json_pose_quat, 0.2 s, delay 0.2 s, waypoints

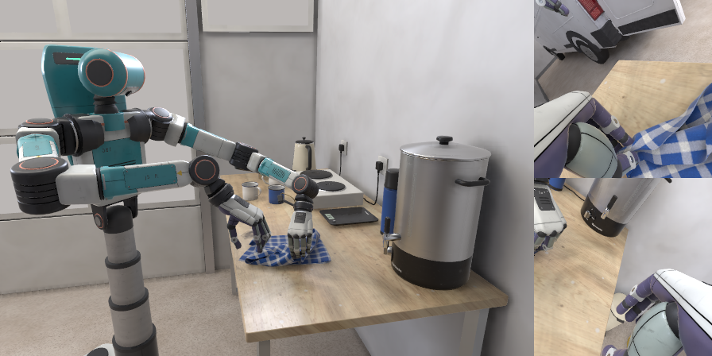R 598 1 1084, -1 0 -100, 85 53 0, 40, tips 15 20 122, 21 75 123, 4 75 123, -12 76 120, -27 77 107. L 583 255 937, 0 -1 -100, -34 94 -1, 0, tips 16 -38 122, 22 -53 120, 4 -53 123, -12 -47 120, -27 -50 106. Camera 1087 -608 1478, -56 78 -28, 82 57 -2
{"right": {"position": [0.598, 0.001, 1.084], "rotation": [0.002, -0.484, -0.875, 0.001], "gripper": 0.040, "thumb": [0.015, 0.020, 0.122], "index": [0.021, 0.075, 0.123], "middle": [0.004, 0.075, 0.123], "ring": [-0.012, 0.076, 0.120], "little": [-0.027, 0.077, 0.107]}, "left": {"position": [0.583, 0.255, 0.937], "rotation": [0.001, -0.171, 0.985, -0.004], "gripper": 0.000, "thumb": [0.016, -0.038, 0.122], "index": [0.022, -0.053, 0.120], "middle": [0.004, -0.053, 0.123], "ring": [-0.012, -0.047, 0.120], "little": [-0.027, -0.050, 0.106]}}

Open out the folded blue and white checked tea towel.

{"right": {"position": [0.598, 0.001, 1.086], "rotation": [0.003, -0.503, -0.864, 0.001], "gripper": 0.039, "thumb": [0.015, 0.021, 0.122], "middle": [0.004, 0.074, 0.123]}, "left": {"position": [0.600, 0.250, 0.906], "rotation": [0.004, -0.113, 0.994, -0.001], "gripper": 0.001, "thumb": [0.020, -0.072, 0.103], "index": [0.019, -0.032, 0.110], "middle": [0.005, -0.043, 0.117], "ring": [-0.013, -0.047, 0.119], "little": [-0.027, -0.050, 0.107]}}
